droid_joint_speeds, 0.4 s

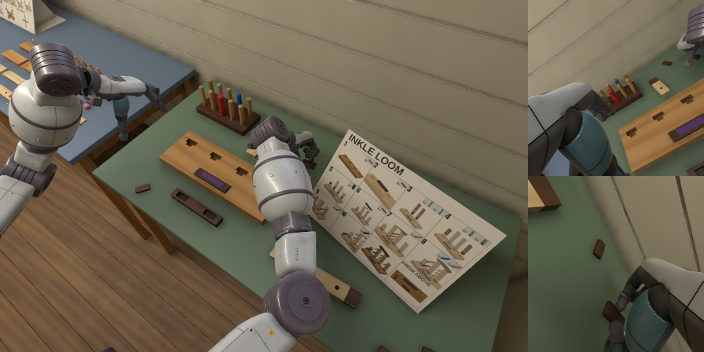R joints 113 19 -73 67 28 -84 29, 1006 -136 829, 3 -52 -85, 100 8 -1, 8, tips 24 36 134, 26 75 136, 9 55 79. L joints 96 42 -22 117 52 -115 37, 719 275 1050, 0 0 -100, -100 0 0, 119, tips 21 14 152, 30 -130 154, 6 -130 154. Torso joints 280. Base. Camera 408 -381 1637, 47 35 -81, 57 -82 -3

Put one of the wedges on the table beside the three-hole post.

[-0.01, 0.31, -0.03, 0.54, 0.24, 0.19, -0.43, 1.00, 0.001, 0.015, -0.007, 0.003, -0.013, -0.010, 0.000, 0.000, 0.000, 0.00, 0.00, 0.00, 0.00, 0.00, 0.00, 0.00, 0.00, 0.000, 0.000, 0.000, 0.000, 0.000, 0.000, 0.000, 0.000, 0.000, -0.001, 0.000, 0.000, 0.000]
